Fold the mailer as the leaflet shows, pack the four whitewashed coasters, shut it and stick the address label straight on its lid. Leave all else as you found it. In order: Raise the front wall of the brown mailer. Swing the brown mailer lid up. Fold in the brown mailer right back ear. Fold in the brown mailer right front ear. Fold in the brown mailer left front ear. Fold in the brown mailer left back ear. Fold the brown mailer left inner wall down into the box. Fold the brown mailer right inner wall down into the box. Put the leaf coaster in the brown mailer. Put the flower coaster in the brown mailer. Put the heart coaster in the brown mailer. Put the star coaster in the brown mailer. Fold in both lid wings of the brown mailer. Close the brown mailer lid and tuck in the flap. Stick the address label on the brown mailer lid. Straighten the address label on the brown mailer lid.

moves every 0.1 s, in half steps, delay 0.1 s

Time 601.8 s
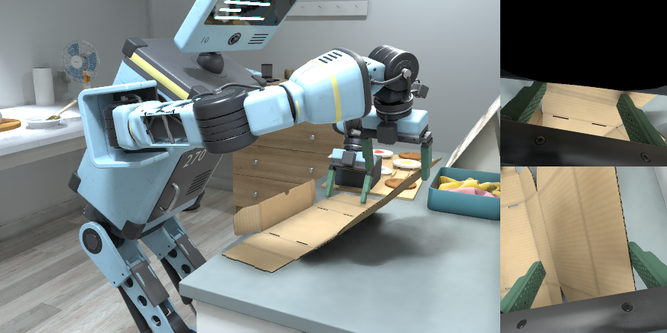C515 R570566488518596523579500439096e489536458 L563610566477590464582498443089e567563662

R470466527493500508494e495468502
R468468526493500508500e496466505
R471474525493500508500
R482490514495500507500
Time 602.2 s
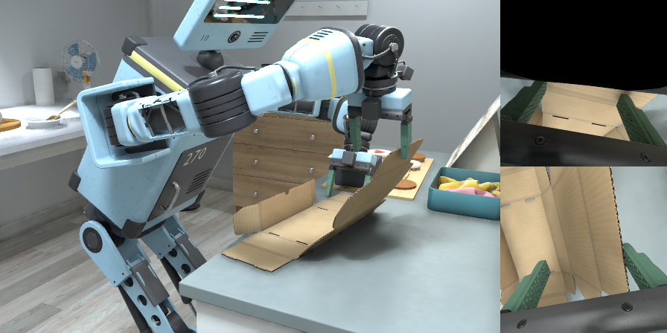C515 R562559494513598516579500438090e487531459 L564610565477590464582498443090e567563662

R498492506
hold
hold
hold
hold
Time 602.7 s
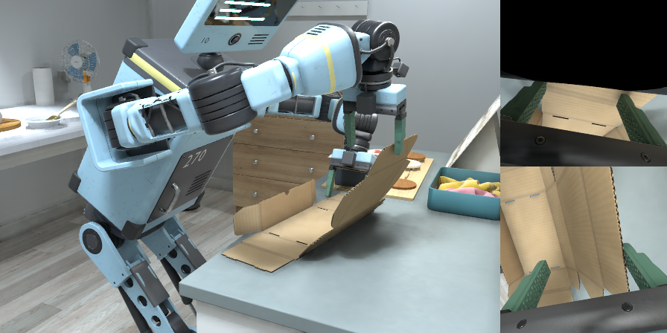C515 R562558495512598516579501438090e488530459 L564610565477590464582498443090e567563662

hold
R506504500
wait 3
R481488510497498503493 L499526502505500508500
R460474521493498506487 L499526502502500511500
